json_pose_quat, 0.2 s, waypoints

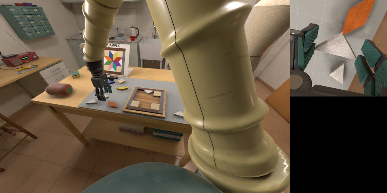R 688 29 942, 1 0 -100, -82 57 0, 73. Base. Head -22 41. Camera 128 -31 1362, 70 -28 -66, -38 -93 0
{"arm": {"position": [0.688, 0.029, 0.942], "rotation": [0.005, -0.463, 0.886, 0.000], "gripper": 0.073}, "base": [0.000, 0.000, 0.000], "head": [-0.387, 0.720]}

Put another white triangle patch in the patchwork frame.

{"arm": {"position": [0.677, -0.017, 0.946], "rotation": [0.004, -0.464, 0.886, 0.001], "gripper": 0.069}}
